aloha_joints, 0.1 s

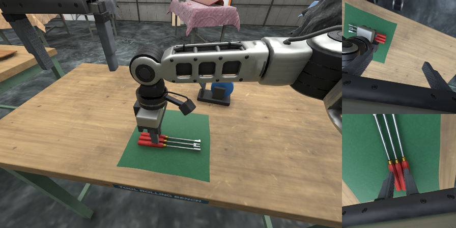R joints 96 5 -96 92 96 -85 3, 386 58 880, 0 0 -100, -99 12 0, 22. L joints 114 43 -74 105 -63 115 -110, 363 177 1102, 0 0 -100, 0 100 0, 110. Torso joints 328. Base. Camera 123 4 1207, 73 3 -68, 5 -100 0
[1.982, 0.754, -1.287, 1.825, -1.097, 2.014, -1.916, 1.00, 1.680, 0.085, -1.669, 1.598, 1.677, -1.476, 0.056, 0.20, 0.328, 0.000, 0.000, 0.000]

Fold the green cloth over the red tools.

[1.982, 0.754, -1.287, 1.825, -1.097, 2.014, -1.916, 1.00, 1.705, 0.086, -1.641, 1.595, 1.703, -1.505, 0.052, 0.25, 0.328, 0.000, 0.000, 0.000]
